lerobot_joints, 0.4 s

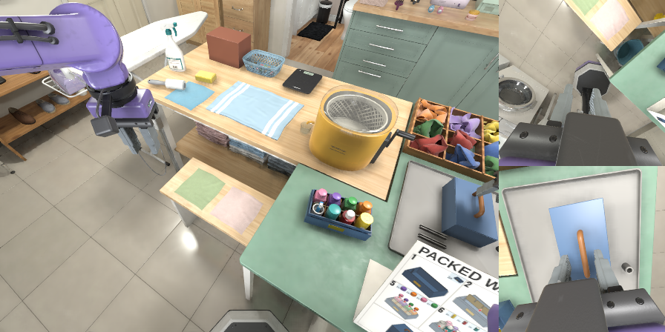R joints 109 56 -2 39 6 -59 -7, 482 -743 141, 21 -11 -97, -47 -88 0, 40. L joints 161 35 30 109 -15 -88 63, 451 219 393, 0 0 -100, 0 -100 0, 31. Torso joints 831. Base. Head 0 52. Camera 125 -1 740, 62 0 -79, 0 -100 0
{"right_j1.pos": 109.0, "right_j2.pos": 55.6, "right_j3.pos": -1.8, "right_j4.pos": 38.9, "right_j5.pos": 5.9, "right_j6.pos": -58.6, "right_j7.pos": -6.8, "right_grip.pos": 43, "left_j1.pos": 160.7, "left_j2.pos": 35.1, "left_j3.pos": 30.0, "left_j4.pos": 109.3, "left_j5.pos": -15.4, "left_j6.pos": -88.3, "left_j7.pos": 62.7, "left_grip.pos": 33, "t1.pos": 831.1, "forward.pos": 0.0, "left.pos": 0.0, "turn_left.pos": 0.0, "pan.pos": 0.0, "tilt.pos": 52.0}

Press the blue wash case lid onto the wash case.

{"right_j1.pos": 106.4, "right_j2.pos": 55.7, "right_j3.pos": -0.2, "right_j4.pos": 36.5, "right_j5.pos": 6.9, "right_j6.pos": -59.2, "right_j7.pos": -7.3, "right_grip.pos": 43, "left_j1.pos": 160.6, "left_j2.pos": 35.0, "left_j3.pos": 30.0, "left_j4.pos": 109.2, "left_j5.pos": -15.3, "left_j6.pos": -88.3, "left_j7.pos": 62.7, "left_grip.pos": 33, "t1.pos": 831.1, "forward.pos": 0.0, "left.pos": 0.0, "turn_left.pos": 0.0, "pan.pos": 0.1, "tilt.pos": 52.0}
